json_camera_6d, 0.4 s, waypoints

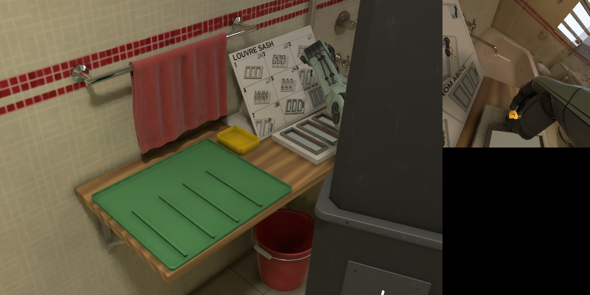R 410 -133 1619, 1 83 55, 94 -19 28, 18, tips 21 36 148, 31 74 150, 8 73 150, -13 51 68. Base. Camera 832, 0 -84 -55
{"arm": {"position": [0.410, -0.133, 1.619], "rotation": [-0.340, -0.518, 0.785, 0.940, -0.193, 0.281], "gripper": 0.018, "thumb": [0.021, 0.036, 0.148], "index": [0.031, 0.074, 0.150], "middle": [0.008, 0.073, 0.150], "ring": [-0.013, 0.051, 0.068]}, "base": [0.000, 0.000, 0.000]}

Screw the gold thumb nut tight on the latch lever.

{"arm": {"position": [0.410, -0.132, 1.619], "rotation": [-0.346, -0.514, 0.785, 0.938, -0.195, 0.286], "gripper": 0.021, "thumb": [0.021, 0.034, 0.149], "index": [0.031, 0.075, 0.150], "middle": [0.008, 0.074, 0.150], "ring": [-0.013, 0.051, 0.068]}, "base": [0.000, 0.000, 0.000]}
